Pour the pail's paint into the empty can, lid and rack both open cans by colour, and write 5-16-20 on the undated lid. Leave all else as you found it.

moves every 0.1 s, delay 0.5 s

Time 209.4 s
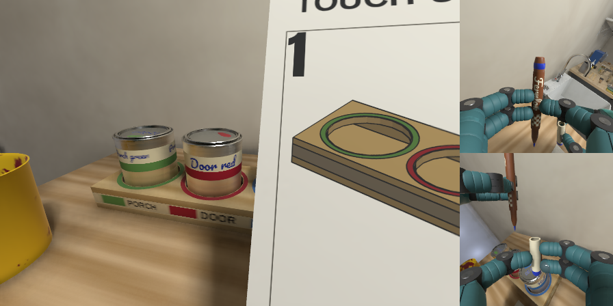C522 R565463297449530581585530543008t500487629i512511630m488511630e608509213 L550449313587533535544476413005t500512628i512490629m488490629e428438315 E528522

L469530507503512503500
L472529507503511501500
L474528506504510501500
L475529505504510501500e480525492
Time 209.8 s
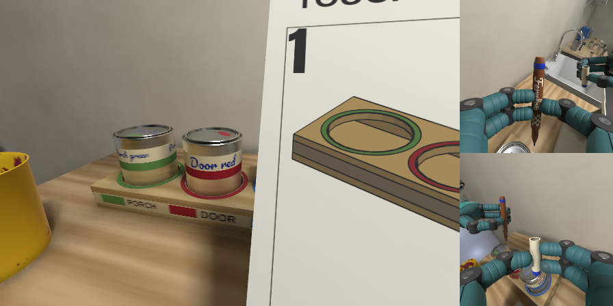C522 R565462297449530581585530543008t500487629i512511630m488511630e609508213 L532464317590539521528485405005t500512628i512490629m488490629e408443311 E528522

L475531504504511500500
L475534505504512500500
L476534505504512499500
L479532505504511499500
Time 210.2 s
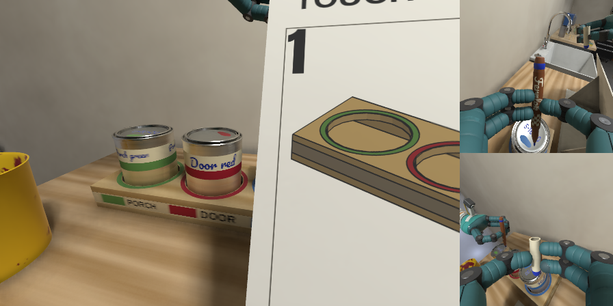C522 R565463297449530581585530543008t500487629i512511630m488511630e609508213 L518477320591541507512490401005t500512628i512490629m488490629e393447304 E528522

L483527504503508499500
L491514501
L498504500501502500500
hold
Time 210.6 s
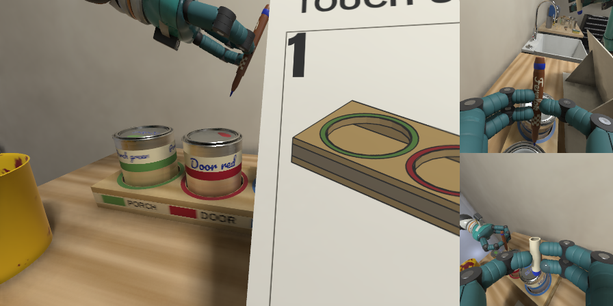C522 R565463297449530581585530543008t500487629i512511630m488511630e609509213 L507491321591541495496496400005t500512628i512490629m488490629e384458300 E528522

hold
hold
L501502495
L503505489
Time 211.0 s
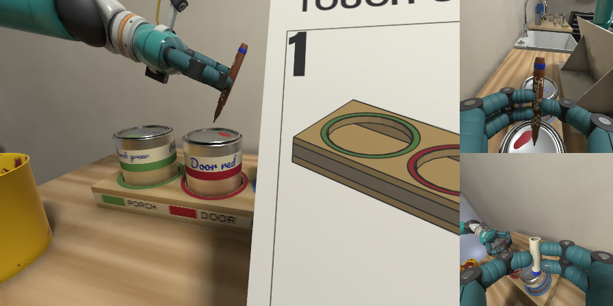C522 R565463297449530581585530543008t500487629i512511630m488511630e609509213 L501500322591540488486500401005t500512628i512490629m488490629e381466298 E528522

L504508487
L504509487
L503508490
L501507494
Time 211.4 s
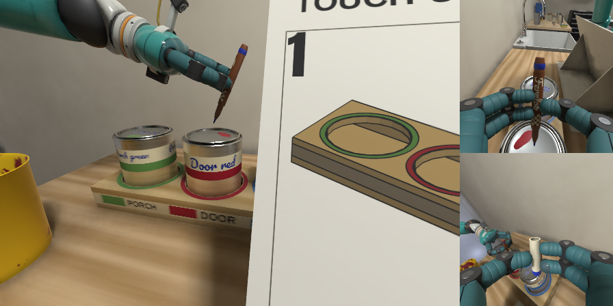C522 R565463297449530581585530543008t500487629i512511630m488511630e608509213 L501501322591540487486500401005t500512628i512490629m488490629e381466298 E528522

L500506497
L500504499
L500502500
Lt500487491m500510494
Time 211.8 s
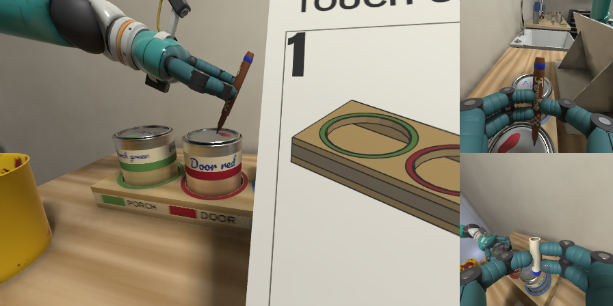C522 R565463297449530581585530543008t500487629i512511630m488511630e608509213 L503504317590540487485500401005t500512628i512490629m488490629e381466298 E528522

hold
hold
L500501500
Rt500515488i500489494m500489494
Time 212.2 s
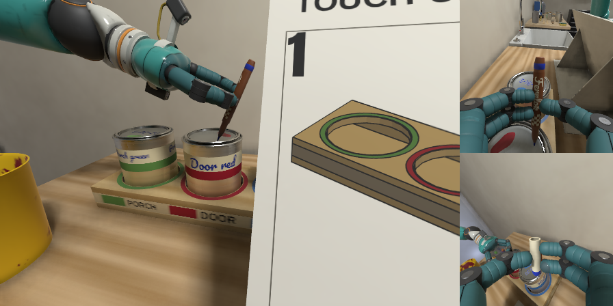C522 R565463297449530581585530543008t500487629i512511630m488511630e608509213 L503506316591540487486500401005t500512628i512490629m488490629e381468298 E528522

L500501500
L500502500
hold
hold
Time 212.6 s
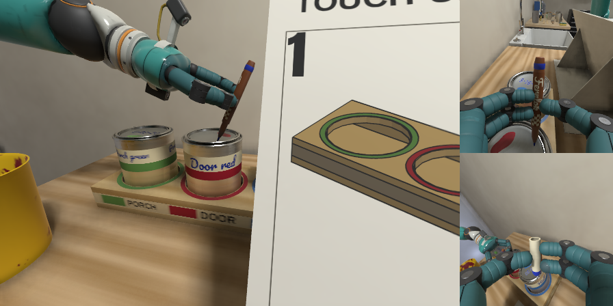C522 R565463297449530581585530543008t500487629i512511630m488511630e608509213 L503506316590540487485500401005t500512628i512490629m488490629e381468298 E528522

hold
L500502500
L502502501
L504501502
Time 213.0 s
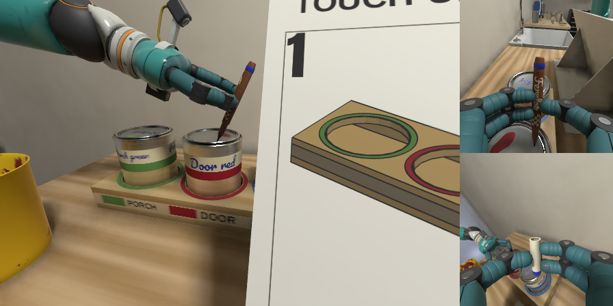C522 R565463297449530581585530543008t500487629i512512630m488512630e608509213 L503506316590540487485500401005t500512628i512490629m488490629e381468298 E528522

L504501502
L504501502
hold
L500500501
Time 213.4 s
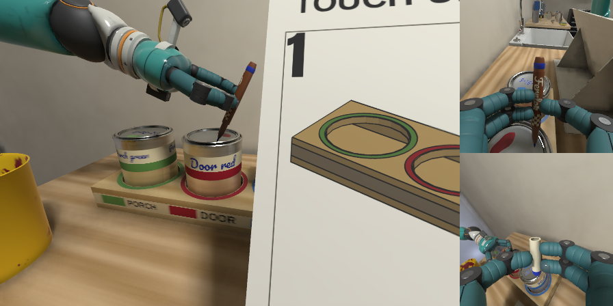C522 R565463297449530581585530543008t500487629i512512630m488512630e608509213 L503507316590541487485500401005t500512628i512490630m488490629e381468298 E528522

L498500501
L497500502t500486491m500509496
L497501503
L498501504
